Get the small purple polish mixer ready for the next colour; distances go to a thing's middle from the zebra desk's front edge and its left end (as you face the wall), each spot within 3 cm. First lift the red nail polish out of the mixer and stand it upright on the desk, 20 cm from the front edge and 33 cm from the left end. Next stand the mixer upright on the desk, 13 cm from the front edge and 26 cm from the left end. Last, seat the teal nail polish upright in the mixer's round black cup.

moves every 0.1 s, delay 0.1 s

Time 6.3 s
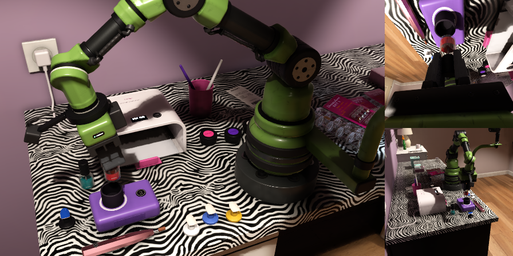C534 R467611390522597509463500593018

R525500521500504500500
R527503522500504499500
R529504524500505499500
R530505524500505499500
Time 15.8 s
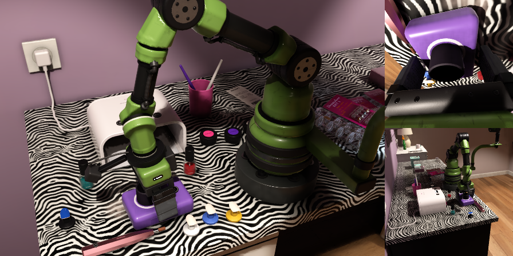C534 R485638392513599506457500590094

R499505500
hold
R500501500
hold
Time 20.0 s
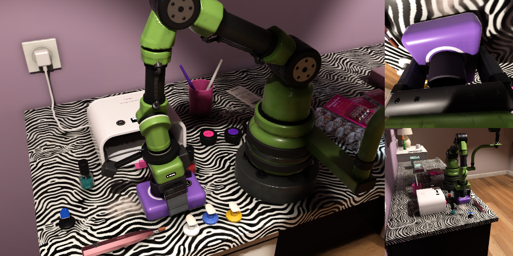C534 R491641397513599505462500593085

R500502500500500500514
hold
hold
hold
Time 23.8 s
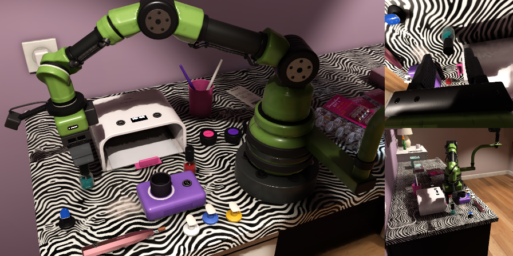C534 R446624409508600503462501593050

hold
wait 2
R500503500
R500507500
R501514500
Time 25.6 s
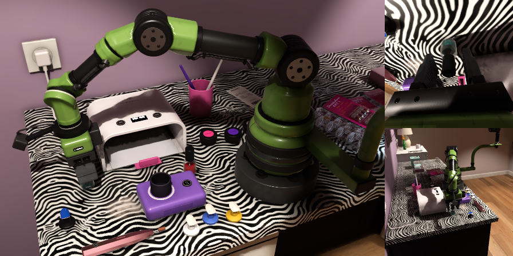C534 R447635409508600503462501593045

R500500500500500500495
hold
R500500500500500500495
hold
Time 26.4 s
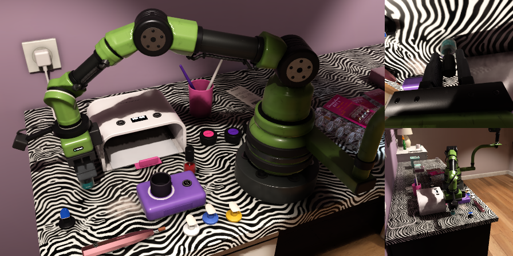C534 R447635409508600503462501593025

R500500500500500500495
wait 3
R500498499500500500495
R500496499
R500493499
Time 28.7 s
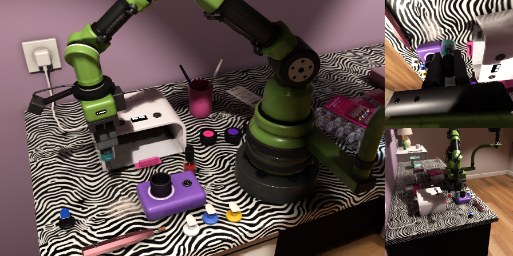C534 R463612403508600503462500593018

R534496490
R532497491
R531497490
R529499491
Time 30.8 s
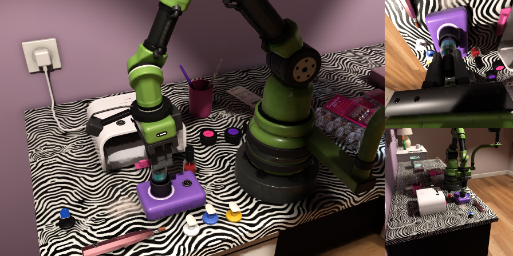C534 R487618395508600503462501593018

R500512501
R500512500
R500511500
R500510500
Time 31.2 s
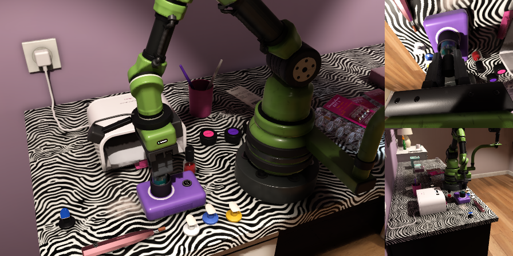C534 R487622396508600503462501593018

R500508500
R500506500
hold
hold
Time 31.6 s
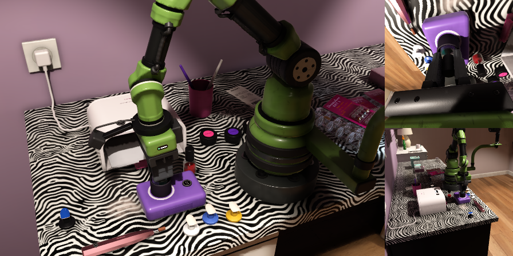C534 R487625396508600503462501593018

hold
R500500500500500500532
hold
hold
hold
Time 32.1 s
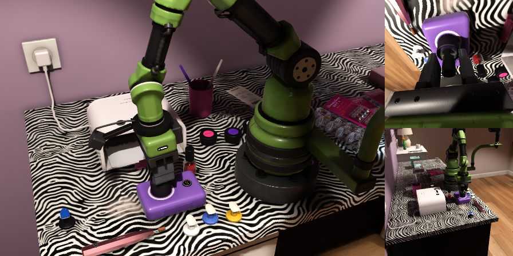C534 R487625396508600503462501593044

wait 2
R500496500
R500490500500500500540
R500481500500500500540
R500473500500500500531
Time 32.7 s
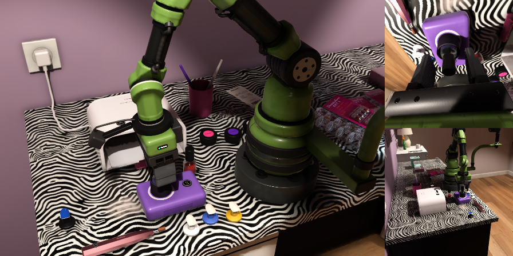C534 R487624396508600503462501593063

R499465500
R499460500
R499458500
R500457499
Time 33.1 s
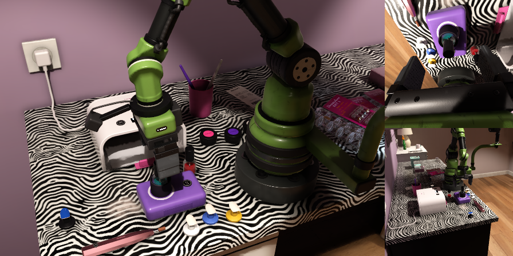C534 R487613396508600503462501593094

R501459499
R501463500
R501471501
R500480501
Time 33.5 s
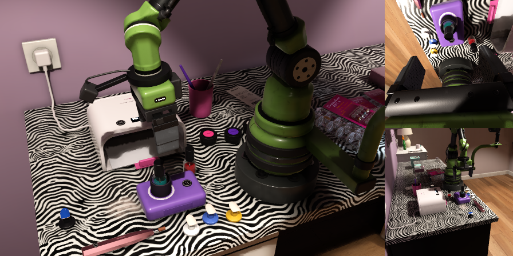C534 R487599395508600503462501593094

R500488501
R500495500
hold
hold
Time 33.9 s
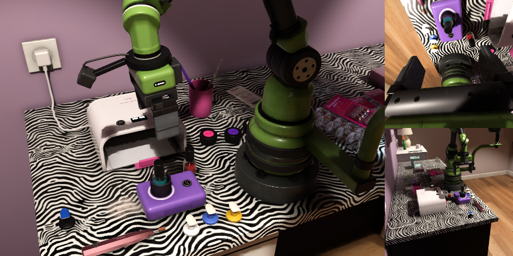C534 R487594396508600503462501593094

hold
hold
hold
hold
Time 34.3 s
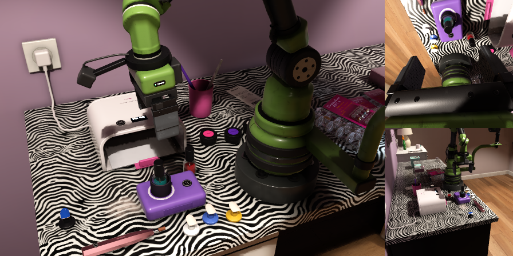C534 R487594396508600503462501593094

hold
hold
hold
hold
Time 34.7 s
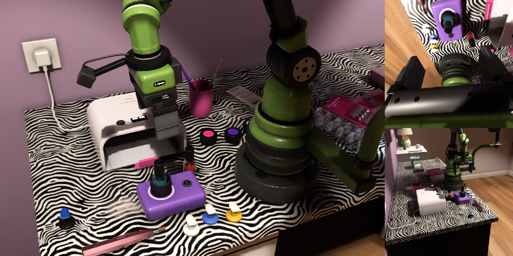C534 R487594396508600503462501593094

done
